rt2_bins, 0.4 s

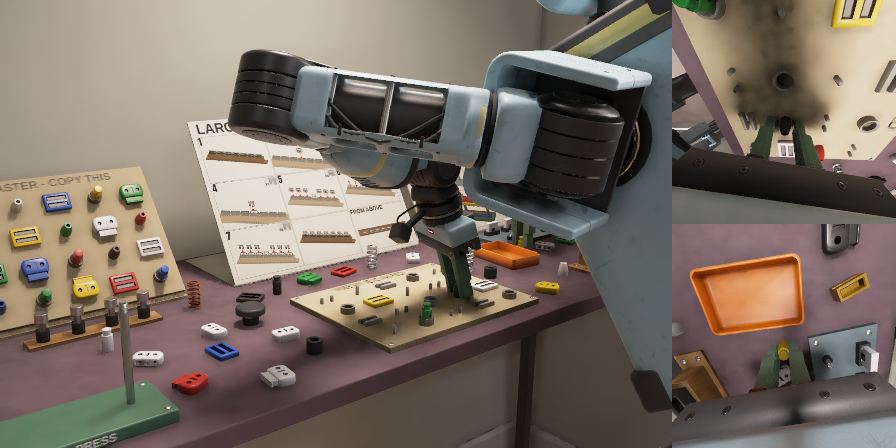R 361 -249 24, 0 0 -100, 98 -21 0, 14. L 305 76 27, -13 -26 -96, 89 -45 0, 26. Base. Camera -251 1017 397, 63 -73 -24, -76 -65 0

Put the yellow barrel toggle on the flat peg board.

0 129 130 158 128 128 128 237 128 128 153 128 128 128 195 128 128 128
